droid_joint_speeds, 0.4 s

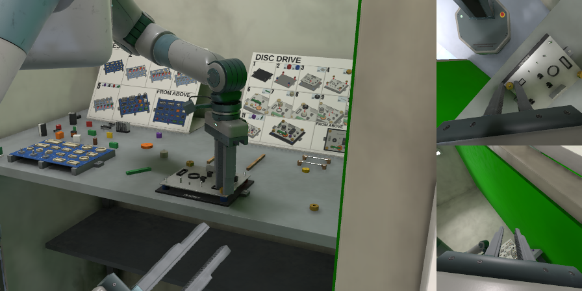R joints -39 37 -36 99 23 74 -148, 221 -215 169, 81 36 46, 59 -43 -69, 30. L joints 40 50 -78 119 49 -82 75, 412 246 42, 0 0 -100, -11 99 0, 28. Torso joints 928. Base. Camera 23 -802 512, 32 89 -31, 94 -33 1

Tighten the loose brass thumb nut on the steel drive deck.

[0.00, 0.00, 0.00, -0.01, 0.00, 0.00, 0.00, 0.76, -0.27, -0.07, 0.37, -0.02, -0.06, -0.17, 1.58, 0.78, 0.002, 0.000, 0.000, 0.000]
